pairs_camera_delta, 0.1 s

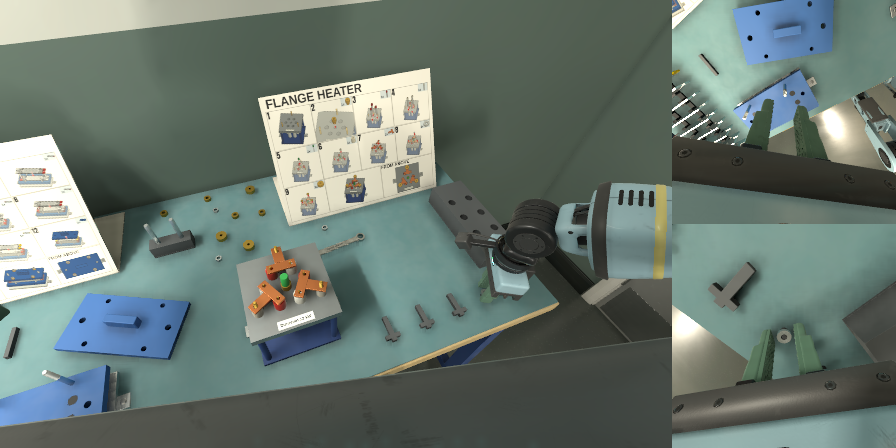R 311 138 655, 1 63 77, 17 -76 62, 24. L -431 102 386, 0 64 77, 91 32 -27, 25. Base. Head -7 50. Camera 613, 0 -64 -77

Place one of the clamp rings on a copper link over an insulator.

R: position x=+0 y=+0 z=+0 grip=-24 | L: position x=+0 y=+0 z=+0 | base forward=+0 left=+0 turn_left=+0.0
